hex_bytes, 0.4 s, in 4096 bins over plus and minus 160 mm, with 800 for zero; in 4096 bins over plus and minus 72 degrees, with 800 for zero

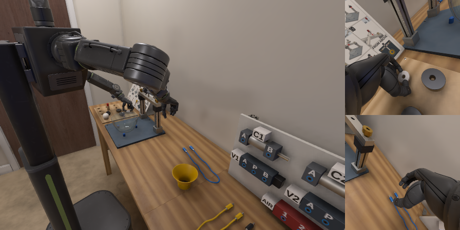R -12 375 773, 0 100 0, 68 0 73, 35, tips 13 16 104, 20 63 105, 5 63 105, -8 34 55, -18 33 50. L -338 577 1233, 4 97 -22, -100 3 -4, 14, tips 14 -20 91, 14 -56 92, 5 -37 56, -8 -35 50, -18 -34 45. Base. Camera 590, 1 44 90, 100 -2 0

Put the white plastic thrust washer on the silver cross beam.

8008008008008008009138008008008008008008008008008008008008008008008DE77E62E7EB8057FBDD5800800800800800800800800800800800800800800800800800800
